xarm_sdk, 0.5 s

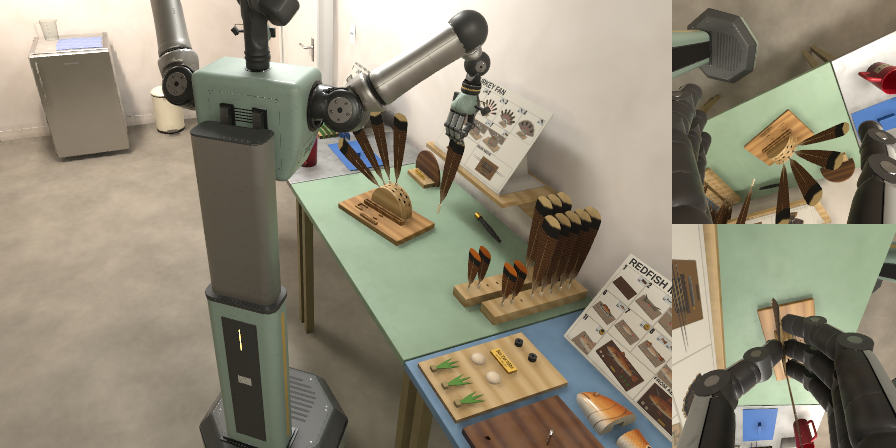R 443 -501 423, -8 9 -99, -78 61 12, 0, tips 0 -9 144, 23 7 146, 0 7 146, -23 6 147. L 479 199 563, 0 0 -100, 99 16 0, 126, tips 0 76 145, 23 -74 147, 0 -74 147, -23 -74 147. Base. Camera -1193 -636 1120, 80 26 -54, 32 -95 1
right.set_servo_cartesian([443.0, -500.7, 423.3, 173.1, 0.9, -128.4])
right.set_gripper_position(0)
right.move_thumb(0.0, -8.8, 144.1)
right.move_index(23.0, 6.9, 146.4)
right.move_middle(0.0, 6.7, 146.1)
right.move_ring(-23.0, 6.0, 146.7)
left.set_servo_cartesian([479.1, 198.8, 563.4, -179.8, 0.1, 99.1])
left.set_gripper_position(850)
left.move_thumb(0.0, 75.7, 144.9)
left.move_index(23.0, -74.1, 146.5)
left.move_middle(0.0, -74.1, 146.5)
left.move_ring(-23.0, -74.1, 146.5)
base.move(0.0, 0.0, 0.0)

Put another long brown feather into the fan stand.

right.set_servo_cartesian([497.9, -430.4, 435.5, 173.1, 7.3, -123.1])
right.move_thumb(0.0, -1.6, 140.7)
right.move_index(23.0, 2.8, 144.7)
right.move_middle(0.0, 3.3, 144.9)
right.move_ring(-23.0, 1.3, 144.9)
left.set_servo_cartesian([479.0, 199.5, 563.4, -179.7, 0.2, 99.1])
base.move(0.2, 0.0, 0.0)
